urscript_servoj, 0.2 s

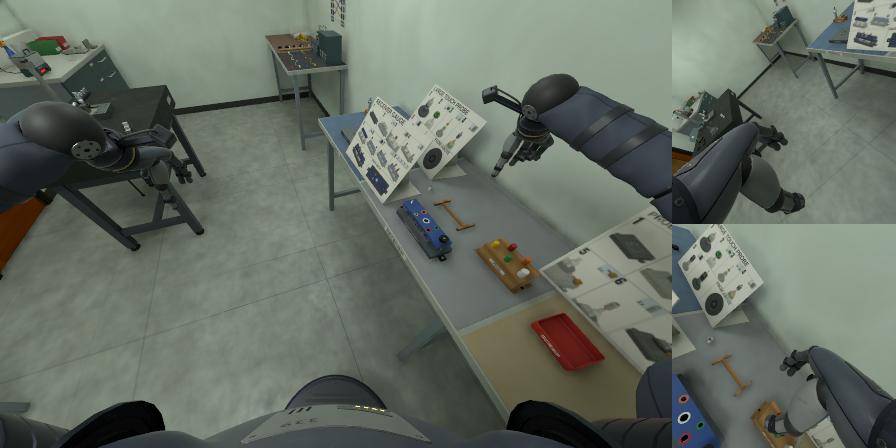R joints 89 57 -80 84 53 -89 74, 626 -444 324, 0 0 -100, 64 -77 0, 66, tips 15 6 125, 24 88 126, 6 88 126, -10 40 66, -21 39 59. L joints 79 75 -67 116 65 -78 50, 518 360 334, 0 0 -100, -99 -17 0, 73, tips 15 -3 125, 24 -91 126, 6 -91 126, -10 -40 66, -21 -39 59. Torso joints 821. Base. Head 0 50. Camera 127 0 678, 64 0 -76, 0 -100 0
servoj([1.5536, 0.9998, -1.3968, 1.4652, 0.9196, -1.5588, 1.2937]) # right
rq_move(79) # right
set_thumb([0.015, 0.006, 0.125]) # right
set_index([0.024, 0.088, 0.126]) # right
set_middle([0.006, 0.088, 0.126]) # right
set_ring([-0.010, 0.040, 0.066]) # right
set_little([-0.021, 0.039, 0.059]) # right
servoj([1.3785, 1.3162, -1.1620, 2.0315, 1.1359, -1.3696, 0.8800]) # left
rq_move(61) # left
set_thumb([0.015, -0.003, 0.125]) # left
set_index([0.024, -0.091, 0.126]) # left
set_middle([0.006, -0.091, 0.126]) # left
set_ring([-0.010, -0.040, 0.066]) # left
set_little([-0.021, -0.039, 0.059]) # left
set_torso([0.821])
set_base([0.000, 0.000, 0.0000])
set_head([-0.0007, 0.8710])

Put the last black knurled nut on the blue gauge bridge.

servoj([1.5535, 0.9987, -1.3970, 1.4642, 0.9195, -1.5588, 1.2936]) # right
set_index([0.024, 0.087, 0.126]) # right
set_little([-0.021, 0.040, 0.059]) # right
servoj([1.3781, 1.3159, -1.1622, 2.0303, 1.1360, -1.3690, 0.8793]) # left
set_index([0.024, -0.092, 0.126]) # left
set_middle([0.006, -0.092, 0.126]) # left
set_base([0.067, 0.000, 0.0001])
